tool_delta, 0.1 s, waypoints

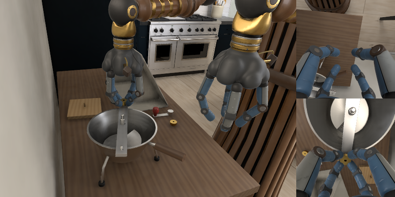R -63 347 638, 1 100 0, -83 0 56, 21, tips 0 -21 176, 20 0 176, 0 19 176, -20 0 176. L 216 291 467, 0 100 0, 95 0 -31, 49, tips 0 35 179, 34 0 179, 0 -34 179, -34 0 179. Camera 508, 3 47 88, 100 -6 0

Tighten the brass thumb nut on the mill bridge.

R501499499500500527486t500515492i477500486m499478486r523499485 L500500500t500500500i500500500m500500500r500500500
